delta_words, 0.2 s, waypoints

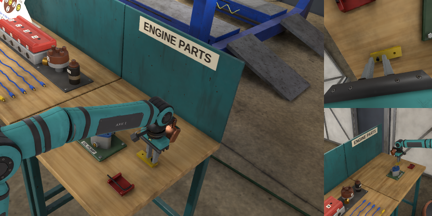R 65 897 877, 0 100 -1, -68 0 73, 24. Camera 930, 7 60 80, 99 -11 0

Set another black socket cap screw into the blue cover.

R right 1 close 24
